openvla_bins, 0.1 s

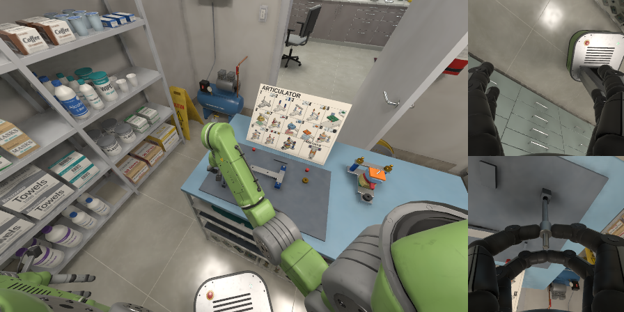R -42 54 706, 1 43 90, -100 -5 4, 9, tips 18 -12 130, 18 12 130, -18 7 130, -18 -5 130. L -485 378 473, 0 64 77, 98 -13 11, 126, tips 18 74 147, 18 -74 147, -18 -74 147, -18 74 147. Base. Head -10 50. Camera 691, 0 -64 -77

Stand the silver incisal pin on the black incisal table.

128 127 127 128 128 128 0 128 128 128 128 128 128 128 128 128 128 128 128 128 128 128 128 128 128 255 128 128 128 128 128 128 128 128 128 128 128 128 128 128 128 128 128
